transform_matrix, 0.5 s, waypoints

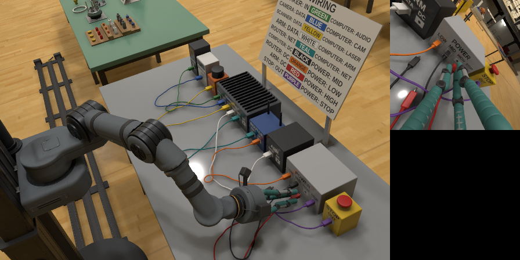R 684 -381 55, 91 2 -42, 42 -1 91, 16. Base. Camera 241 -908 963, 23 70 -67, 90 -42 -12
matrix: -0.013 0.419 0.908 0.684 1.000 -0.014 0.021 -0.381 0.022 0.908 -0.419 0.055; gripper: 0.016
base: 0.000 0.000 0.000

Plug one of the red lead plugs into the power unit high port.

matrix: -0.011 0.422 0.907 0.705 1.000 -0.016 0.020 -0.381 0.023 0.907 -0.421 0.055; gripper: 0.006
